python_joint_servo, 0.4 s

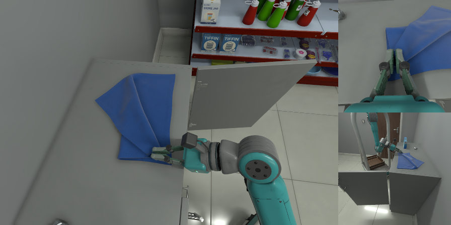R joints 12 8 119 50 -79 138, 892 54 932, 67 63 -40, 68 -73 0, 4. Camera 779 86 1369, 39 -26 -88, -61 -79 -4
arm.servo_j([0.207, 0.140, 2.069, 0.868, -1.387, 2.406])
arm.gripper.move(0.004)

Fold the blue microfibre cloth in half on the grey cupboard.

arm.servo_j([0.194, 0.156, 2.098, 0.837, -1.431, 2.445])
arm.gripper.move(0.035)
